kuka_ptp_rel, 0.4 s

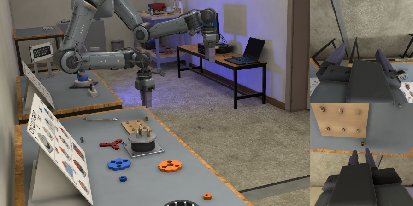R joints -31 17 -29 123 42 -87 141, 207 -188 934, 0 0 -100, -49 87 0, 25. L joints 30 -12 -29 76 15 -109 16, 539 -4 1089, 0 0 -100, 0 -100 0, 94. Torso joints 642. Base. Camera 168 -2047 1488, 4 96 -28, 100 -6 -7

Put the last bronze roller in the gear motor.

R: PTP_REL {A1 -0.99, A2 -5.73, A3 3.56, A4 -4.88, A5 -1.43, A6 4.40, A7 -4.11}
